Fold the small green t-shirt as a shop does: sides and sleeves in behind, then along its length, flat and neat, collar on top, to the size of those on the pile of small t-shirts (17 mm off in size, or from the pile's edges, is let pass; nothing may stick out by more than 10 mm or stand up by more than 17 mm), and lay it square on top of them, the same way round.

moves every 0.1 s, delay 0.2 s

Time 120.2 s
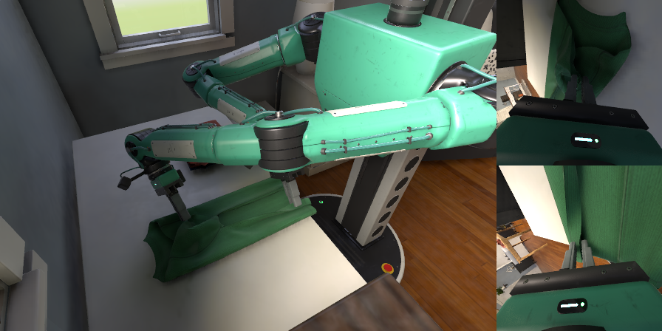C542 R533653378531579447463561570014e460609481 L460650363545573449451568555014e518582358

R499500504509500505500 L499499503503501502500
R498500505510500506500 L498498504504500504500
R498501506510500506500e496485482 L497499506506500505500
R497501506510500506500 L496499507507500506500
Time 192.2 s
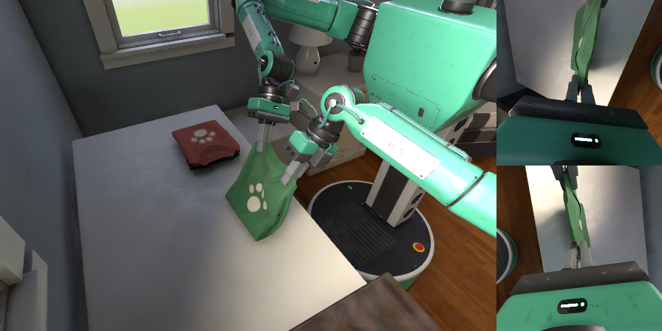C542 R509619394486580442422455458006e500552515 L522620367456589487579545542008e611588309

R490490494502500496500 L490489494502500496500
R490491495502500496500 L491490494502500496500
R491491495502500497500 L491491495502500497500
R491491495502500497500 L490491495501500497500
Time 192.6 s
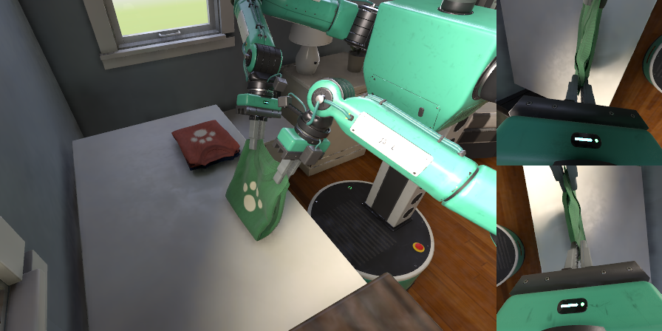C542 R503614392492583444418462456006e501550513 L517616364463592491582537544008e607585311

R491492495502500497500 L491492495501500497500
R491492495501500497500e500498492 L492493496502500497500
R492492495501500498500e500498492 L492493496502500497500
R492493495501500498500 L492493495501500498500
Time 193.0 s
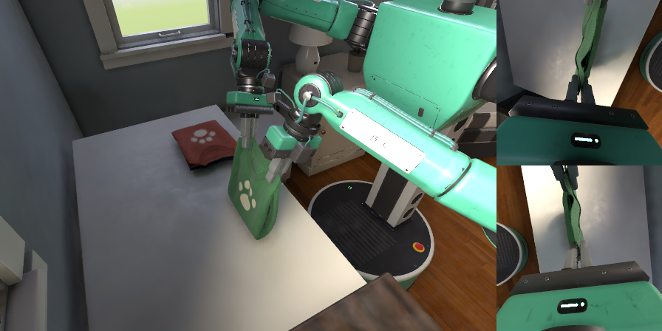C542 R499612389495584447417467455006e500550511 L513613362467594493583533544008e605583313

R493494495501500498500 L492493495501500498500
R493494496501500498500 L492494496
R493495497501500498500 L493494496501500499500
R494495496501500499500 L495495496501500499500
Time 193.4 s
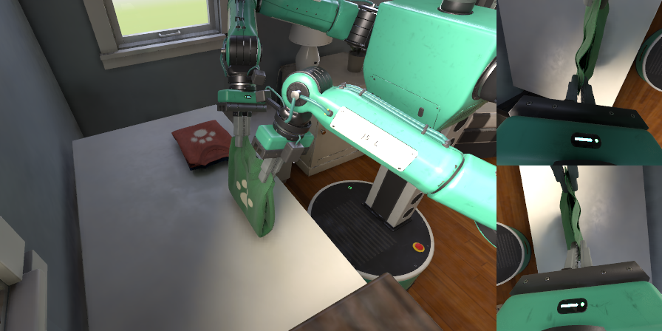C542 R495609387498585448416471454006e500550508 L508610360470595495584529545007e601581315

R495495496501500499500 L495496497
R495496497 L495496497500500498500
R496497498501501499500 L496496497
R496497499 L497497499
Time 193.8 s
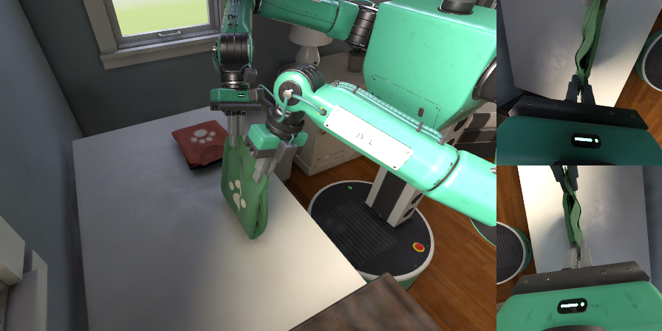C542 R492607385500586449416473454006e500550506 L506609358471596496585527545007e600580316

R499497499500500499500 L499498499501500500500
hold
hold
hold
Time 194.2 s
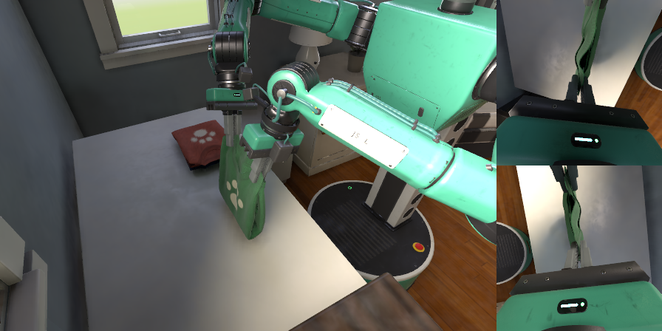C542 R491607385501586450415474454006e500551505 L504608358473596497585526546007e599579317

hold
hold
hold
R501498501 L501498500
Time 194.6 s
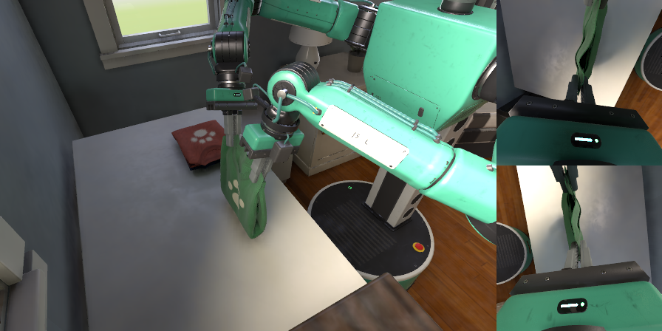C542 R491607385501586450415474454006e500551505 L504608358473596497585526546007e599579317

R501494501e500494497 L501493500e498493501
R501486500e500486497 L501486501e498486501
R501479500e500482497 L501479501e498481502
R501475501e500481498 L502475501e497479502
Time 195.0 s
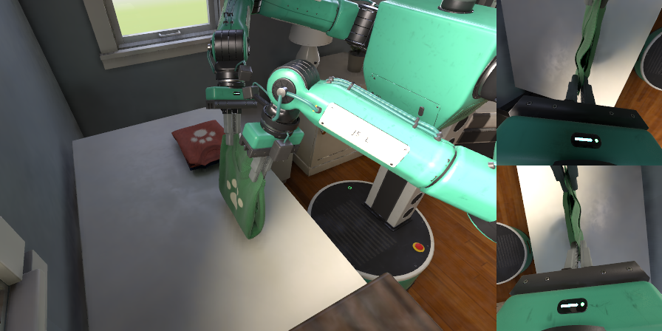C542 R491604385501586449415474454006e500547505 L504605357473596497585526546007e599576317

R501475501e500481498 L501475500e498479502
R501477500e499482497 L501478500e498481502
R501478500e499481497 L501479500e498480502
R501477500e500480497 L501477501e498478502
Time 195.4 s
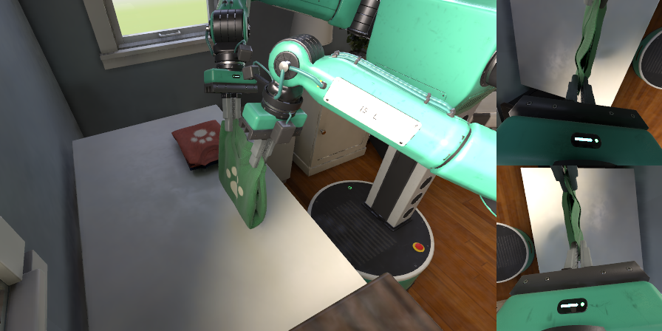C542 R491593385501586450415474454006e500538505 L504595357473596497585526546007e599567317

R502479501e500482498 L501479501e498480502
R502481501e499484498 L501481501e498483502
R501480500e499482497 L501480500e498482501
R501479500e499481497 L501478500e499480501
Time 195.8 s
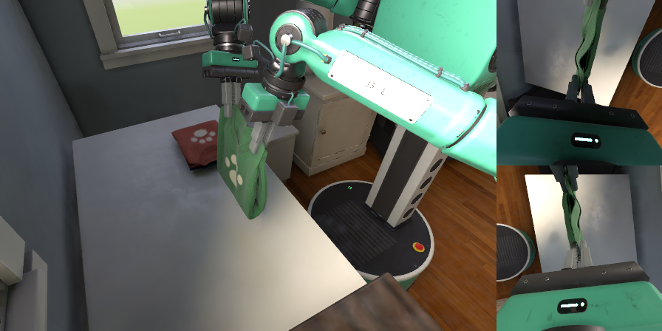C542 R491586385501586450415474454006e500531505 L504587358473596496585526546007e599560317

R501479501e499481497 L502479500e499479501
R501482501e499482497 L502483501e499481501
R501489501e499488497 L501489501e499488501
hold
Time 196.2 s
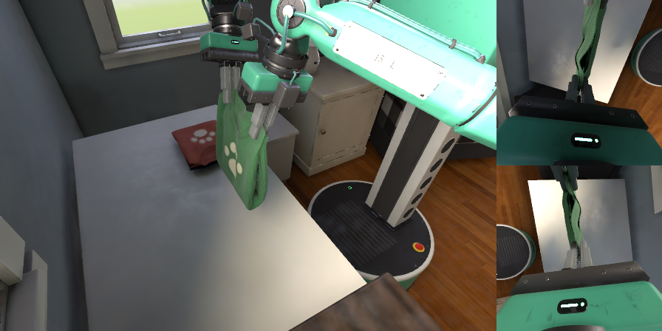C542 R491577385501586449415474454006e500522505 L504579358473596497585526546007e599551317

R501499500
hold
hold
hold
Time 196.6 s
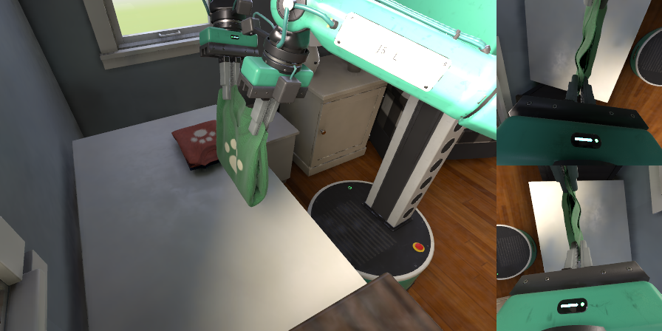C542 R491575385501586450415474454006e500519505 L504577358473596497585526546007e599548317

hold
hold
B500501498
B502503492
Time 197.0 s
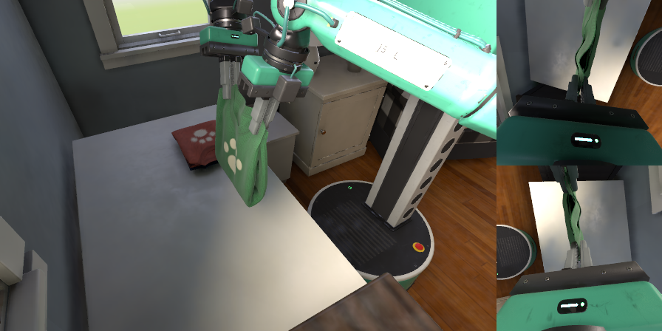C542 R491575385501586449415474454006e500518505 L504577358473596497585526546007e599548317

B504506482
L501499500 B506509472
B508513462
B510516452
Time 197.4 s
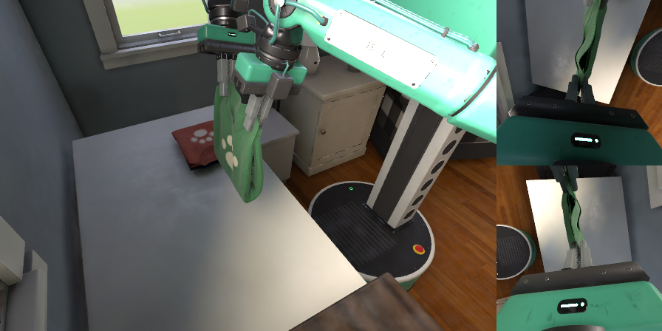C542 R487575390498586450413474459006e503519509 L499577362473596498587526541007e591548316

B511518444
B513520437
B515523431
B516524426
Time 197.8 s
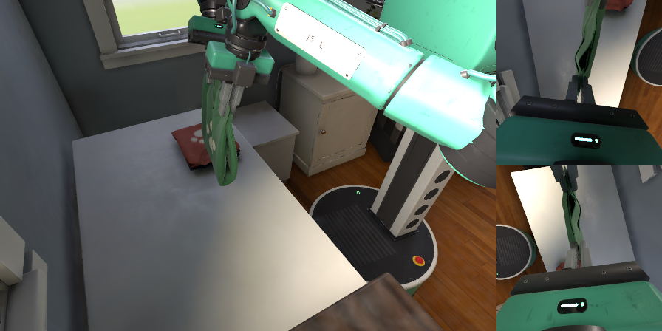C542 R477575407490586451407474474006e512519523 L485577378473596503593526526007e568548318

B517525423
B517525421
B517525421
B517525422
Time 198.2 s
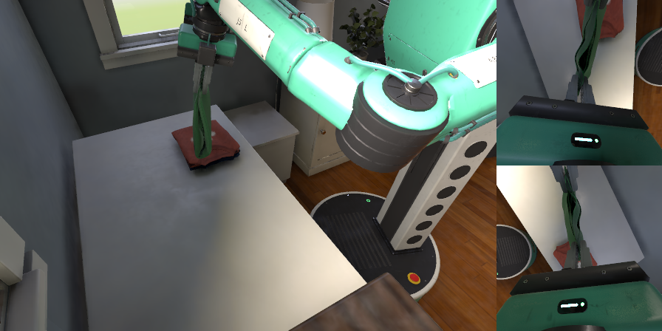C542 R468575434479586454403474496006e529519538 L469577404474596509597525504007e536548326

B516524425
B515523429
R502499500 B514521435
B512519442
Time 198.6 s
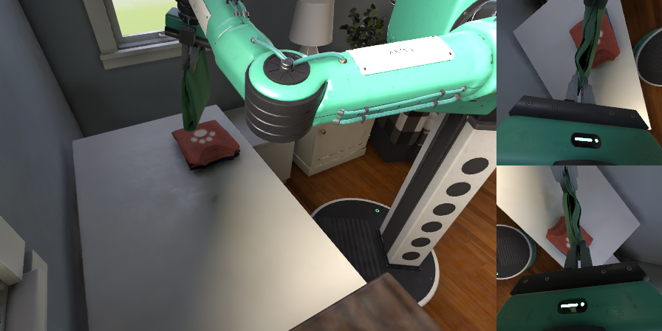C542 R466575459470586459405474515006e544519548 L461577429477596514595525484007e514548337

B510516450
B508513459
B506510469
B504507479
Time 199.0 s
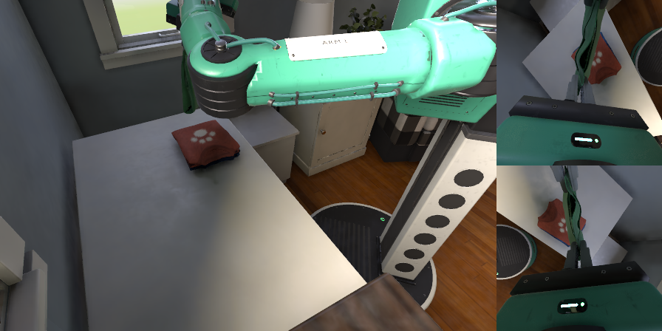C542 R468575480464586465409474531006e561519554 L458577451479596517591525469007e494548353

B502504490
hold
hold
hold
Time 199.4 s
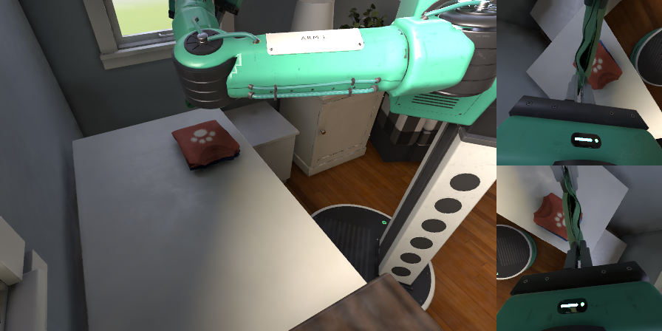C542 R470575486462586467410474536006e568519556 L458577458480596518590526464007e487548359

hold
hold
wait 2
R501500499500501500500 L500499499500501500500
R500501498500503501500 L498500499499503500500
